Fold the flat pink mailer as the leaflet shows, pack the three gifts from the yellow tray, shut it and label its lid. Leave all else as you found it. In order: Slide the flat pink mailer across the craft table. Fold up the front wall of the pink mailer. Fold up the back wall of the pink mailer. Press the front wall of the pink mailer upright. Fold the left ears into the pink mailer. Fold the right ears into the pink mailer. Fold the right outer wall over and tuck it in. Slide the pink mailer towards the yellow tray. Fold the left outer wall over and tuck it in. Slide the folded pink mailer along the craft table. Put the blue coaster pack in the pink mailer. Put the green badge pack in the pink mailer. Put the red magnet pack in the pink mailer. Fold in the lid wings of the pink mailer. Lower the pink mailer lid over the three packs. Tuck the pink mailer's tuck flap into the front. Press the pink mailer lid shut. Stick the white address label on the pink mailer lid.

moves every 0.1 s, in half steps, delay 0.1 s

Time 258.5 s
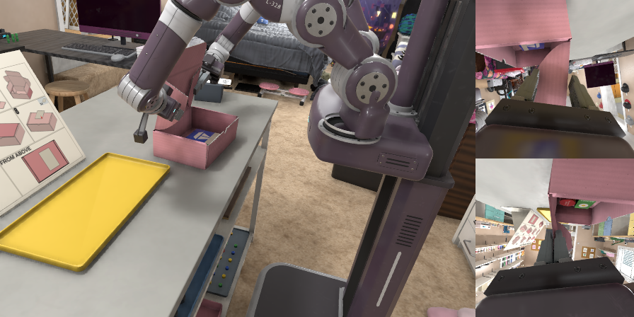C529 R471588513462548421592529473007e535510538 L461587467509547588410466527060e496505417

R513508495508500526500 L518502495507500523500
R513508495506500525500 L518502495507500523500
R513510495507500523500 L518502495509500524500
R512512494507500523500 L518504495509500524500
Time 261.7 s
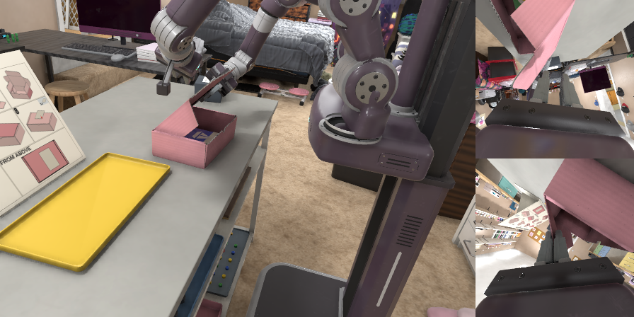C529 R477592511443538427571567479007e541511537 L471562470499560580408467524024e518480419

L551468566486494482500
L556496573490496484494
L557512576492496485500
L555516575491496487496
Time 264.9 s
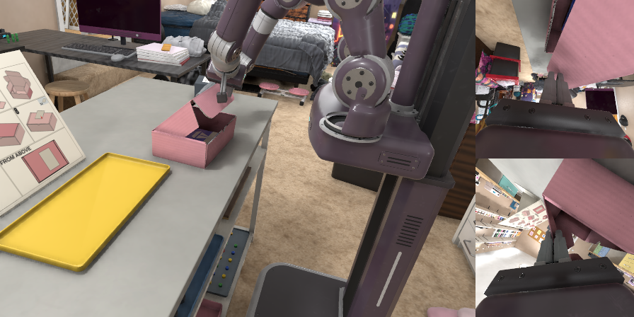C529 R477593511443537427571568479007e542513537 L499581497507569572403488521005e524480439

hold
R502502501499500497504
R504504502499500497508
R505504503
R507504503499500497506
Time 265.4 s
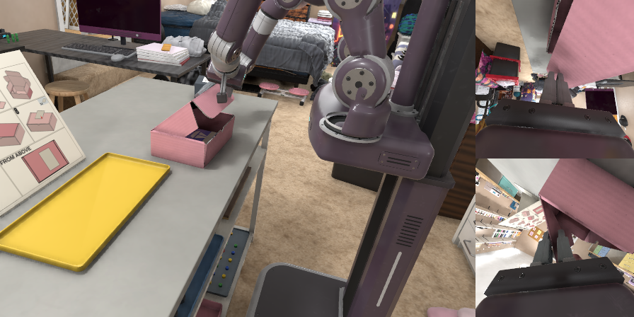C529 R477593511443537426571567479016e542513537 L499581497507570572403488521005e524481439

R511506505
R513504506501500498506
R513504506
R509502509500500500505
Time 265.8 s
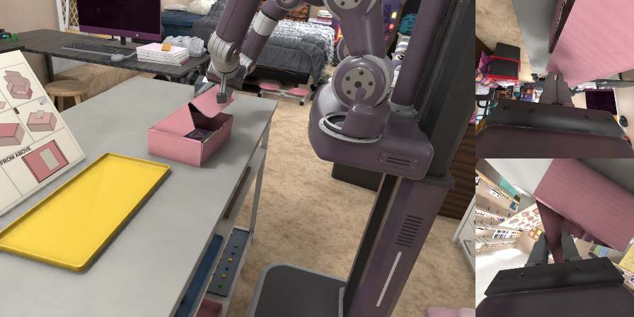C529 R479594513443537427571567479029e542513538 L498582497507570571403488521005e524481439

R510504511
R508500515500500500504
R510500516
R507498517
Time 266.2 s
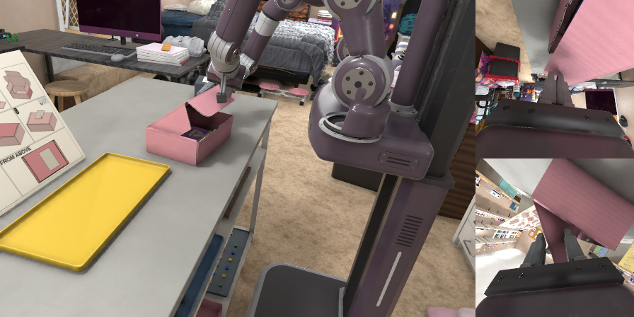C529 R480595516443537427571567479038e543514540 L498582497507570571403488521005e524481439

R509494527
R511494536499500497494
R500500538497500488500
R483504532493500477500
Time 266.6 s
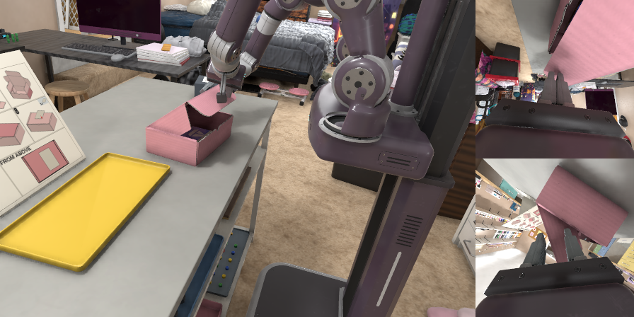C529 R482595522444538426572566479038e544514543 L498581497507570571403488521005e524480439

R475504530493500472494
R471506528491500472500
R459510512490500469494
R448516493491498467500
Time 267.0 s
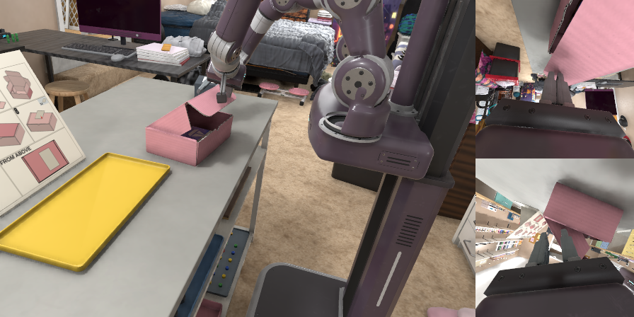C529 R477596529452543424584549475026e540517547 L498582497506570571403488521005e524480439

R444518482491498467494
R445518481491500467500
R446516483490502464495
R450514480491502467500
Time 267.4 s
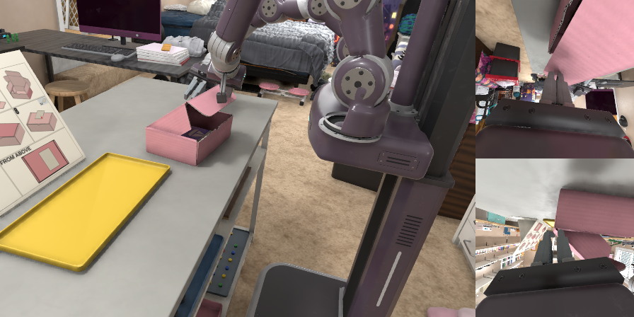C529 R465600527466549420594524474014e530526547 L498582497507570571403488521005e524480439

R467514467493500477500
R485516453495500487500
R493516450497502492500
R495518451497502492500
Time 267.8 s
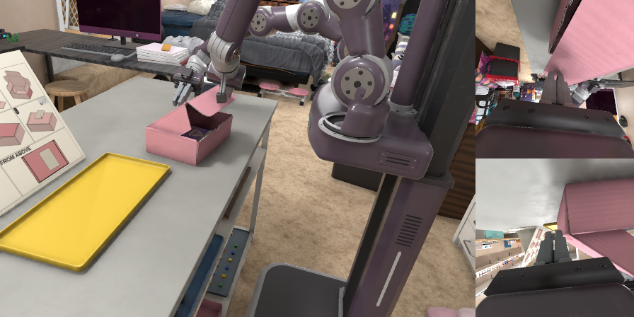C529 R458604520476550417596504474008e523536543 L498582497507570571403488521005e524480439

R495516451497500492503
R495514454497500492503
R499510469498500495503
R502504487500500500497
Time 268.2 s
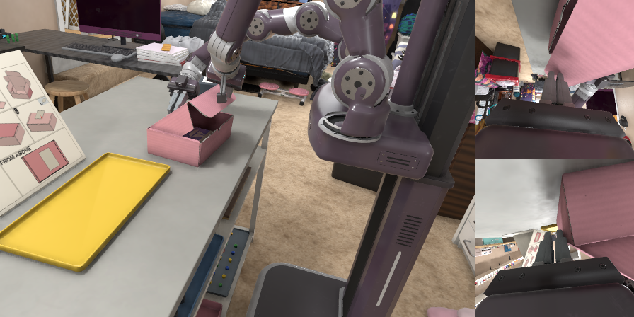C529 R456608510478550416596497473010e520538538 L498582497507570571403488521005e524480439

hold
hold
R503498499500500500500
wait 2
L499506502
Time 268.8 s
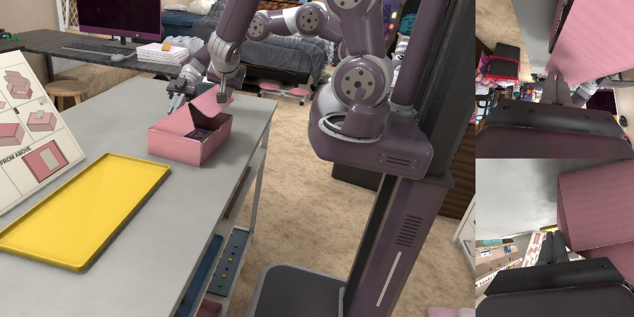C529 R456608509479550416596497473004e520539537 L498582497507570571403488521005e524480439

L496512503
L492514503
L492516503
L492518503
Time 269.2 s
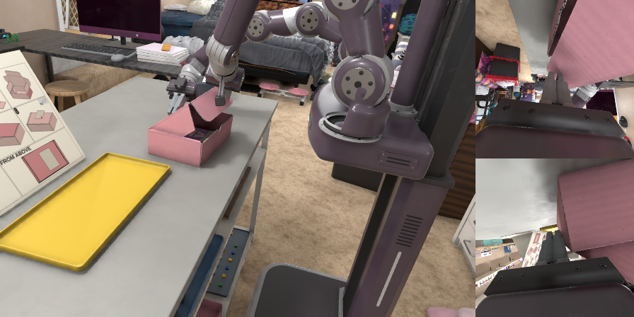C529 R456608509479550416596497473004e520539537 L497584497507570571403488521005e522482440

L493518501
L496520500
L496522498
L501522498
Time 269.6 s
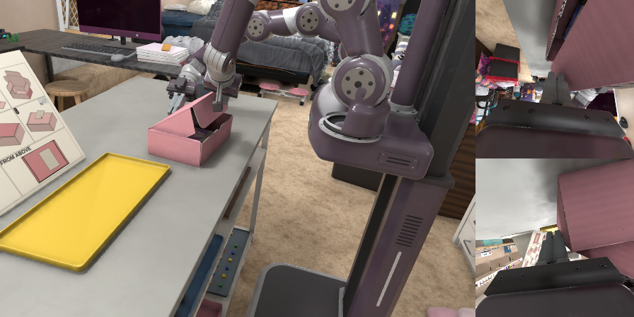C529 R456608509479550416596497473004e520539537 L496588497507570571403488521005e519485441

L503520499
hold
R501498498 L500504500
hold
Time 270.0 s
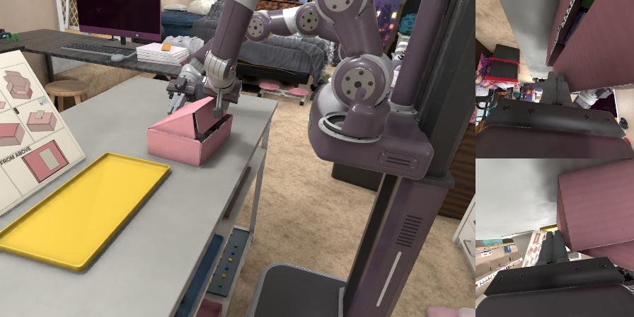C529 R456608509479550416596497473004e520539537 L497592497507570571403488521005e517488442

hold
L502508501
L504516500
L503520499
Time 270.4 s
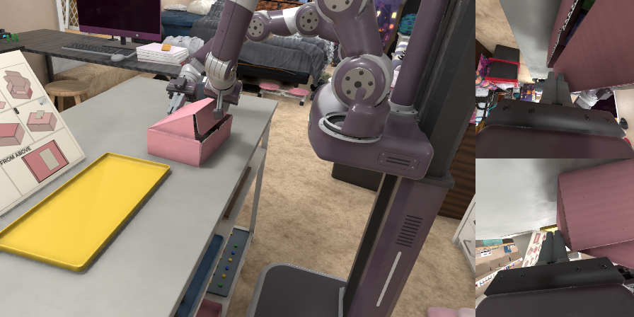C529 R456608509479550416596497473004e520539537 L497593497507570571403488521005e517488443

L504522497
L504522497
L506520496
L509512495
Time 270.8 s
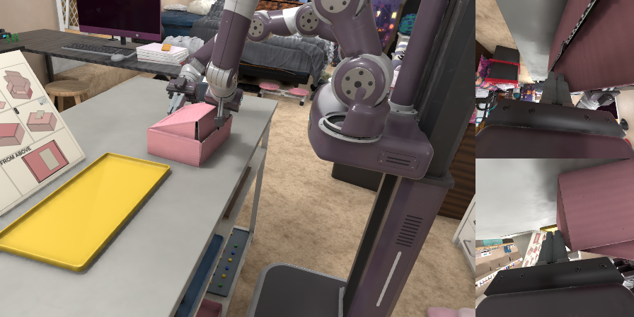C529 R456608509479550416596497473004e520539537 L498598496507570571403488521005e515492444

L513500495
L519490493
L522484491
L516488494
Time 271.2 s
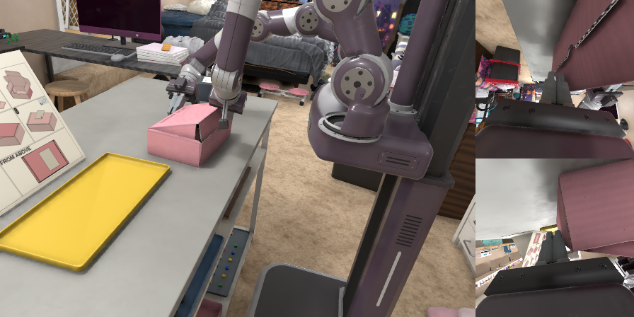C529 R456608509479550416596496474004e520539537 L501598495506570571403488521005e515492444

hold
hold
hold
hold
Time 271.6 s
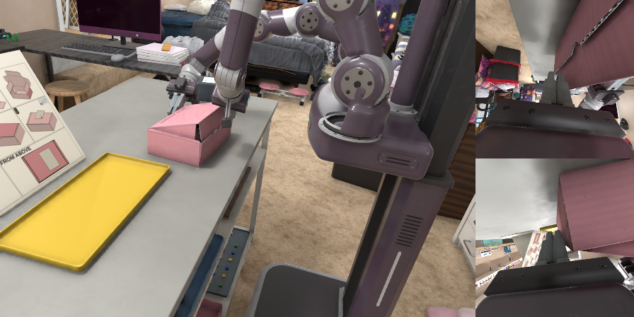C529 R456608509479550416596496474004e520539537 L503597495506570571403488521005e517490443

R503498499 L504498497
L504498495
hold
hold
hold
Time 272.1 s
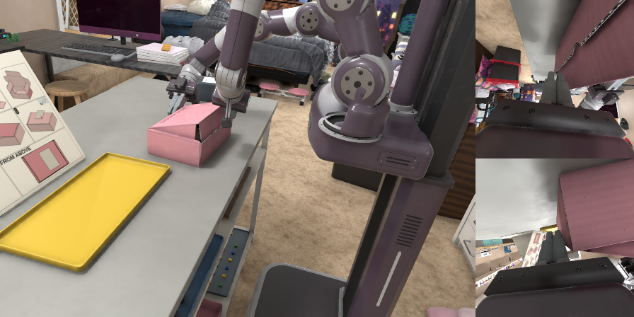C529 R456608509479550416596497473004e520539537 L503597494506570571403488521005e517490443

R503478521 L499462497
R504458542498502499504 L494430493
R514452544491508496500 L479440488
R521454541483514494500 L461468488
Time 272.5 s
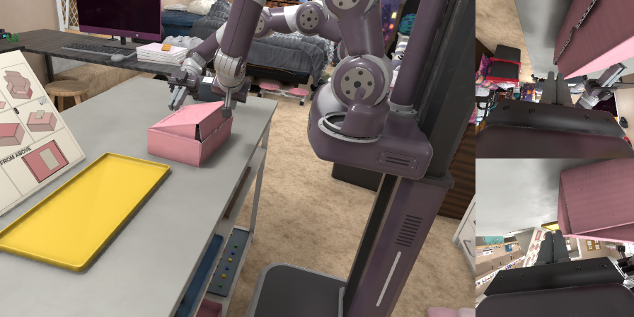C529 R456603515478549416596495472006e521536540 L501588493506570571403488520005e521484440

R520458543479518492500 L448490493
R519460544479518492503 L444504498
R521456543479518492500 L445506498
R523454540477518492500 L453506500
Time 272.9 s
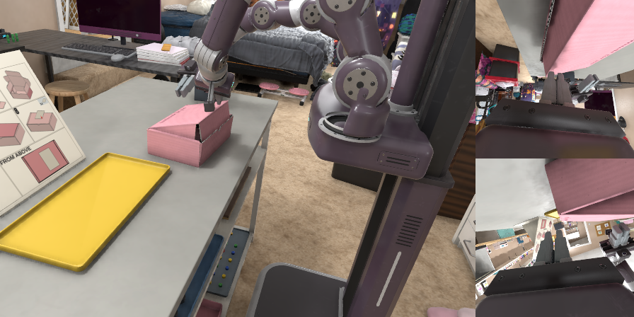C529 R460594525468537413591485460009e526531547 L490587492507570571403488521005e517485438

R524456538477518492500 L471516501
R524458538479518492503 L488528501
R526472539477518492500 L501528498
R528486540476520491500 L508524497
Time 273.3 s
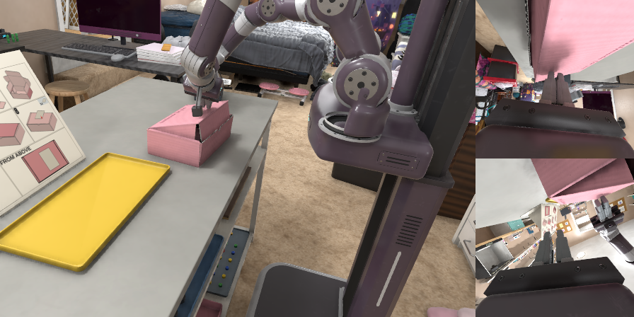C529 R466585534457525413583472451012e532525552 L484591493507570571403488521005e512490439

R528494544475520492500 L509524495
R527494546475520492500 L507526494
R528496544477522492500 L506524496
R527494542477522492504 L504518497
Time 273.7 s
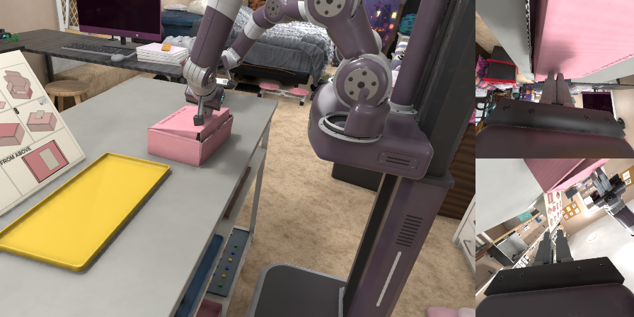C529 R471583544445512418572457445012e537526559 L485597492507570572403488521005e509493439

R528494540476520491500 L502516496
R528496538476520491500 L501514498
R528492540476520491500 L501510498
R529490541476520491503 L499508497
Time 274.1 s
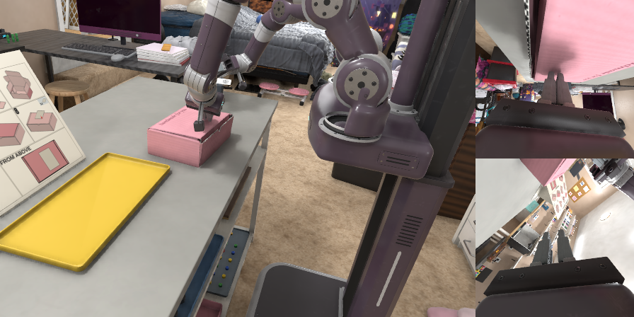C529 R478583553432502427559442444016e543527564 L486600492507570572403488521005e508496440

R531494541477522492500 L499508497
R530496543477522492500
R528496544476520491500
R528496544476520491500
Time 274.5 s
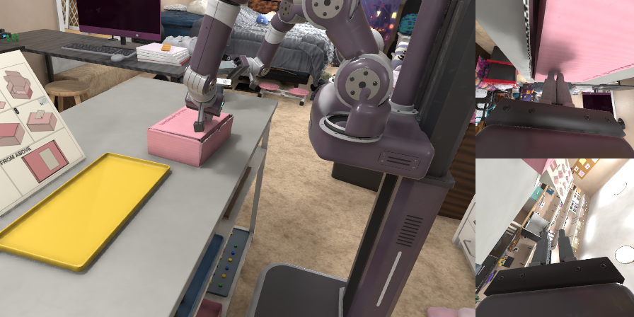C529 R484581563421495439545428447019e550526568 L486600492507569572403488521005e507497440

R530504543477522492500
R532512544477522492503
R533520547477520492500
R535522548477520492500
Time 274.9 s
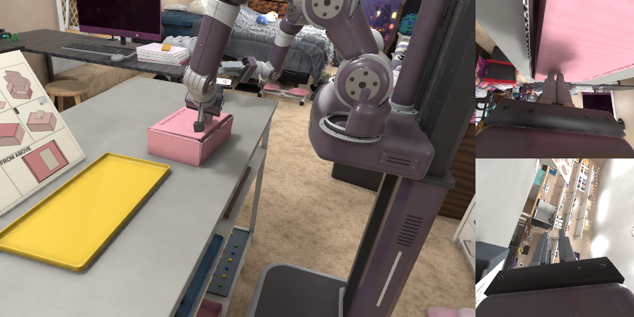C529 R491584574412491454532416455022e557527572 L486600492507569572403488521005e507497440

R536522546477522492500
R535522543476522491500
R533522542476522491500
R533522542477522492500
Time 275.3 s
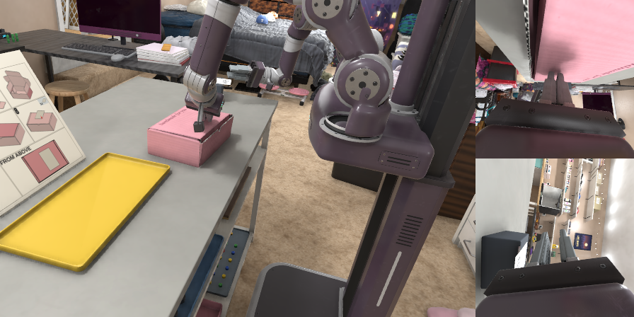C529 R499589585405491471519407467022e564531576 L486600492507569572403488521005e507497440

R532520544477522492505
R530520543477520492500
R523524535481518493497
R513528528484516492500
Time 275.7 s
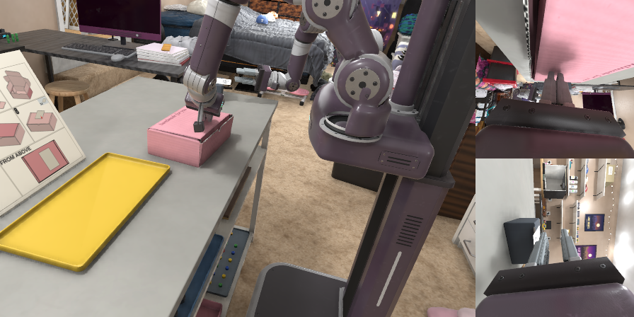C529 R506594595401493487509402482027e570534579 L486600492507569572403488521005e507497440

R509530528484516492500
R509530528483516494500
R511530528483516494500
R510528525486514493500
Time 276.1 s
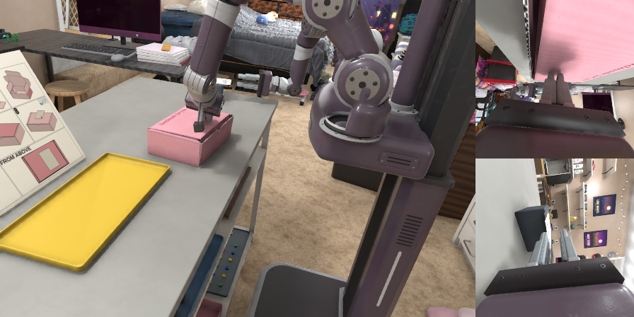C529 R508601601400497500503400495024e572538580 L486600492507569572403488521005e507497440

R506516516491510496500
R501504503
hold
hold
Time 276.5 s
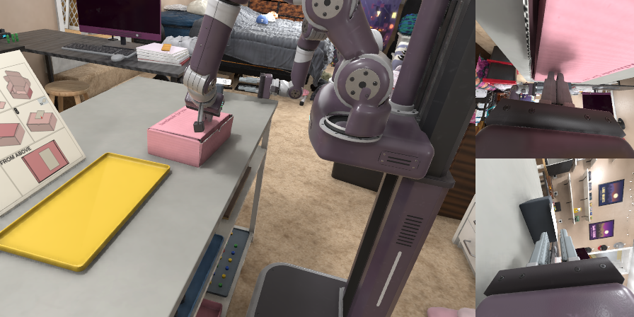C529 R509605604400500506501400500024e573540581 L486600492507569572403488521005e507497440

hold
hold
R499498497
hold
R499498497
hold
hold
L501512498
L501516498
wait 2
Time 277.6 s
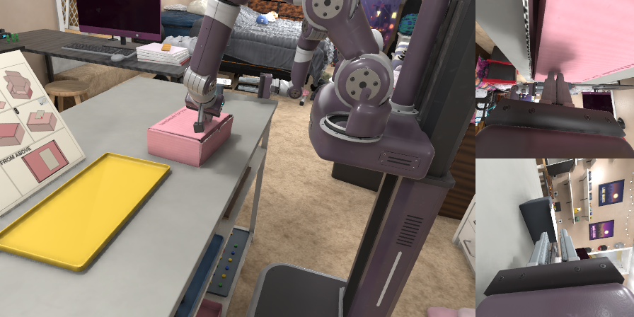C529 R509604604400500506500400500024e573540581 L486600492507569572403488521005e507497440

R479498499501500498503 L501502498
R461498499501500498496 L497488496
R455498501500500500500 L480470491
R462498500 L459458483
